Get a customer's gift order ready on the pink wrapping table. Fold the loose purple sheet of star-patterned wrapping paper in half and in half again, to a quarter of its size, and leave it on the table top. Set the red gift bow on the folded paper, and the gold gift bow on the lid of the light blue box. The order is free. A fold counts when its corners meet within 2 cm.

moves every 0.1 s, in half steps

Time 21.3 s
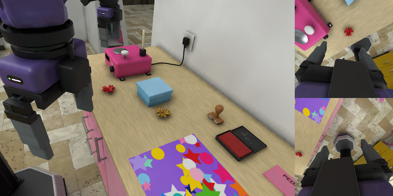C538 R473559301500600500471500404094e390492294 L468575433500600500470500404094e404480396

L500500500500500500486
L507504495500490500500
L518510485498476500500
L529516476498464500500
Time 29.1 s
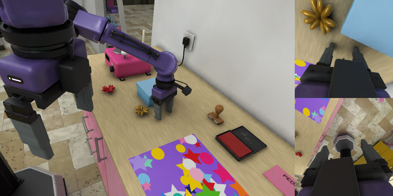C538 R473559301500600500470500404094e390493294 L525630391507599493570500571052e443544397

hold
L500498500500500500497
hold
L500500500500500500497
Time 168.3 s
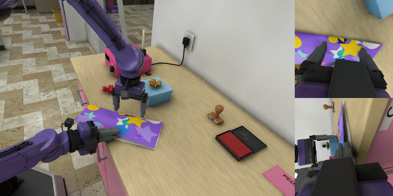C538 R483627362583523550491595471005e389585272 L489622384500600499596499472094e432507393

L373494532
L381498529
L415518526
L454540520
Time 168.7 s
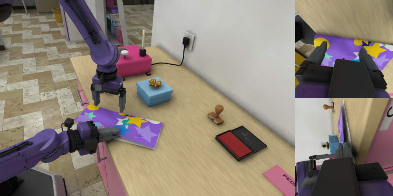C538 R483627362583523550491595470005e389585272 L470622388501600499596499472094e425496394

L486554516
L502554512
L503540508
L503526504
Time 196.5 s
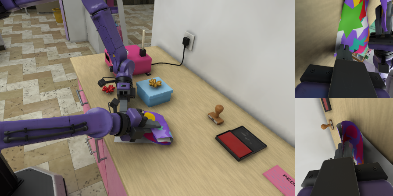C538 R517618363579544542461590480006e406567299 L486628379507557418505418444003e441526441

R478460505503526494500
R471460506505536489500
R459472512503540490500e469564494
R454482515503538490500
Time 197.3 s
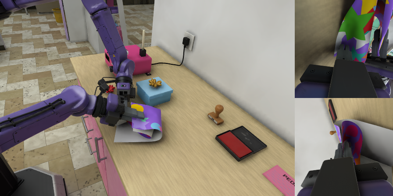C538 R503613367592538513463593496006e399581296 L486628379507557418505418443003e441526441

R446526516500518500500e486524512
R447534511500514502500e483526508
R450540505501512504500
R454542502499508506500
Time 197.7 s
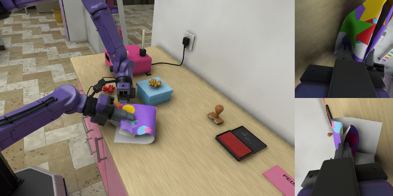C538 R494618369592539506461592499006e396584297 L486628379507557418505418443003e441526441

R467532498499506506500
R482520499
hold
hold
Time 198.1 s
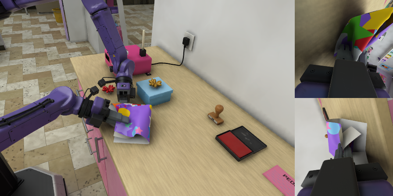C538 R491621368591540504460591499006e395586297 L486628379507557418505418443002e441526441

hold
hold
hold
R514482498501498508500
R526464496500496514500
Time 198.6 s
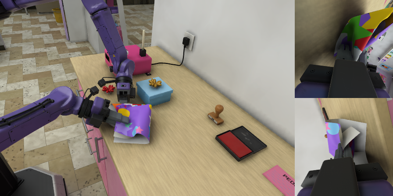C538 R491621368591541504459591499006e395586297 L486628379507557418505418443003e441526441

R536446495499496520500
R536442497499496524500
R532440498500496528500e530454510
R528440498498498533500
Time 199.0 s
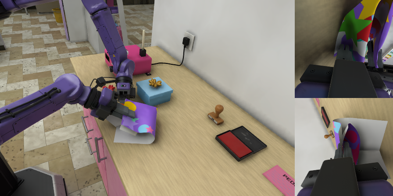C538 R497612368585552505448585498006e400579297 L486628379507557418505418443003e441526441

R524440499499498535500
R520438499497500539500
R514438500498500541500
R506436501498500541500
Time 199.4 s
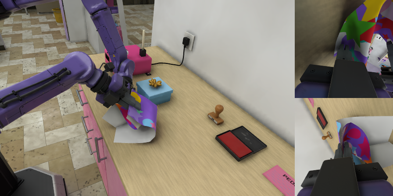C538 R500602367573568505432573497006e405569301 L486628379507557418505418443003e441526441

R500434502500500540500
R496432503500502540500
R492432503500504540500
R489436506499506536500
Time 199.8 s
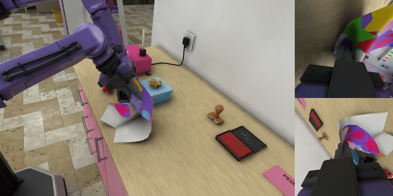C538 R500592368556583504417556497006e408556308 L486628379507557418505418443003e441526441

R491454505500506526500
R494474503
hold
hold
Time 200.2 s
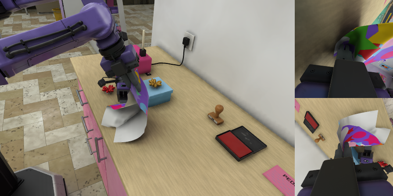C538 R498586368546589503411546499006e408548315 L486628379507557418505418443003e441526441

hold
hold
hold
hold
R502502498
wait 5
R502500500
hold
hold
hold
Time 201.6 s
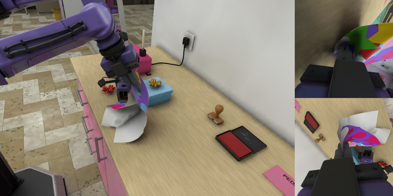C538 R499586368546589503411546499006e408548315 L486628379507557418505418443003e441526441

hold
hold
hold
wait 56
L500500500
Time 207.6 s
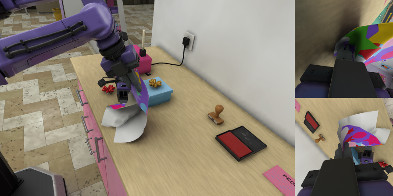C538 R499586368546589503411546499006e408548315 L486628379507557418505418443003e441526441

L498494502
L490482517
R498496498498500502500 L482468533500496500500e477468538
R488474486499498508500 L474458542500484500500
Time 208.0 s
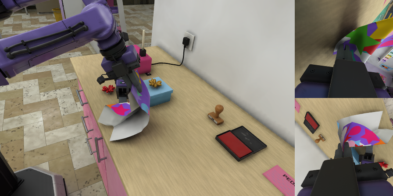C538 R499586368546589502411546499006e408548315 L484625382508557418505418443004e439523442

R474450473498498514500 L469454541500470498500
R464430461499500520500 L467456537500458500500
R457426453498500527500 L466458535500454500500e425472601
R453428450498500529500 L466460535500452500500e412488611
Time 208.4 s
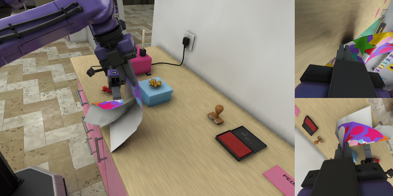C538 R494576362536593502407536498006e409543311 L480618388526557422517418445004e430517456

R448430449498500531500 L466462533500454500500e401512619
R442434447498500533500 L473472522500468502500e423520587
R438438446499500535500 Le455518551
R435442442501500536500 Le486510516
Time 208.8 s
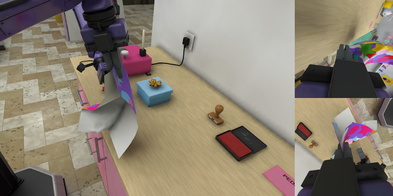C538 R484565354520598501402520498006e409535305 L475614392538558428527418449004e417519471

R437450442501500534500 Le498502502
R454464456500500526500 Le500498500
Le502500498
Le500500500
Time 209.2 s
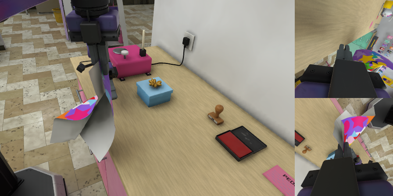C538 R478559347507600501400507498006e409529300 L475614392538558428527418449004e417519472

L500500500e500500500
Le500500500
R500502498 L500500498
hold
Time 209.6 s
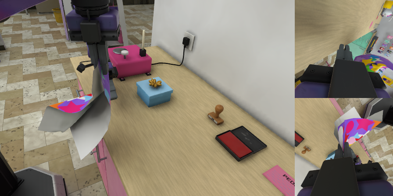C538 R477559347506600501400506498006e409529300 L476614392538558428527418449004e417519472

hold
hold
hold
hold
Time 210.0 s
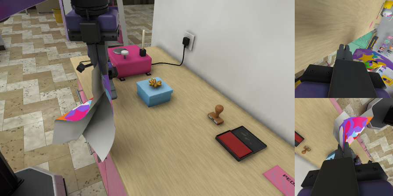C538 R477559347506600501400506498006e409529300 L475614392538558428527418449004e417519472

hold
hold
R498498498
hold
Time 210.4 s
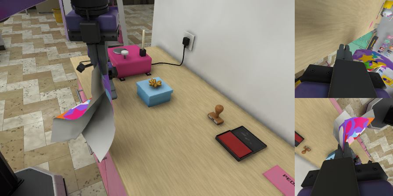C538 R477559347506600501400506498006e409529300 L475614392538558428527418449004e417519472

hold
hold
hold
R500500500
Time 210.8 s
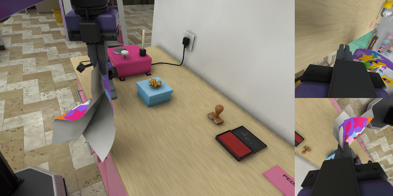C538 R477559347506600501400506498006e409529300 L475614392538558428527418449004e417519472

hold
hold
hold
hold
hold
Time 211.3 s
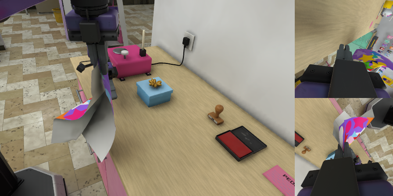C538 R477559347506600501400506498006e409529300 L475614392538558428527418449004e417519472

hold
hold
hold
hold
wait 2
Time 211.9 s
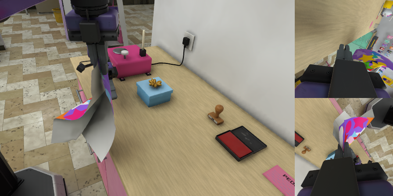C538 R477559347506600501400506498006e409529300 L475614392538558428527418449004e417519472

hold
hold
hold
hold
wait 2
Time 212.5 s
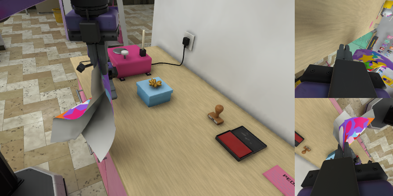C538 R477559347506600501400506498006e409529300 L475614392538558428527418449004e417519472

hold
hold
hold
hold
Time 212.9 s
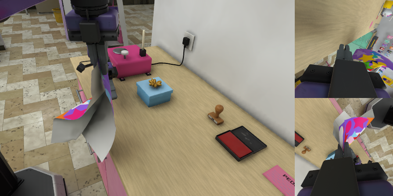C538 R477559347506600501400506498006e409529300 L475614392538558428527418449004e417519472

hold
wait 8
R500500500502518500500
R500500500502538500500
R500500498504566499500
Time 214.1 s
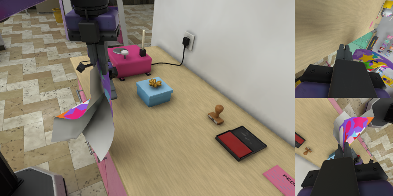C538 R477559347506600501400506505006e409529300 L475614392538558428527418449004e417519472

R500500498506586501500e502516502
R498500500508604501500
R498500500508616501500
R498500500508626501500
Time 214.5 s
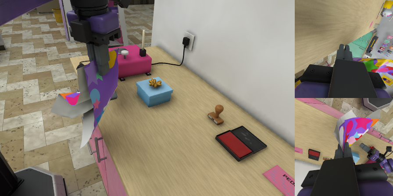C538 R477560347506600501416505554006e409532300 L475614392538558428527418449004e417519472

R500500500508630501500
R500500500508634501500
R500500500508634501500
R500498500508636501500e501504506
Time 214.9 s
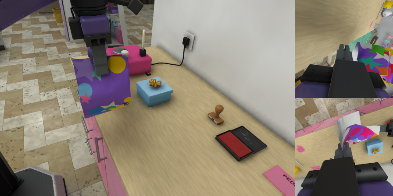C538 R477559347507600501474501596006e409534301 L475614392538558428527418449004e417519472

R500500500508634501500
R500500500508632501500e500496502
R498500500508628501500
R498500498508618501500
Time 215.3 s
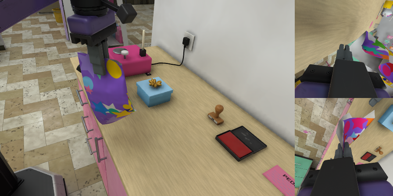C538 R477559347507600501545496589006e409534301 L475614392538558428527418449004e417519472

R498500498508606501500e502500498
R500500498506586501500
R502500500506566499500
R515500508507540495500
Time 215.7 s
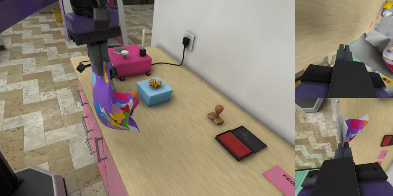C538 R477559347507600501584494554006e409534301 L475614392538558428527418449004e417519472

R529504516510520486500
R540506523513506480500e503516506
R546508526515502476500e502520498
R557514530518500469500e503528495
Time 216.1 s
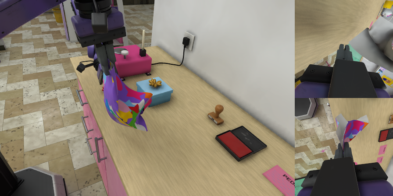C538 R482560350515599506587484546006e410537302 L475614392538558428527418449004e417519471

R565522535521500463500e503538490 Le502500502
R563534534523500459500
R552546527524500456500
R535566519524500456500
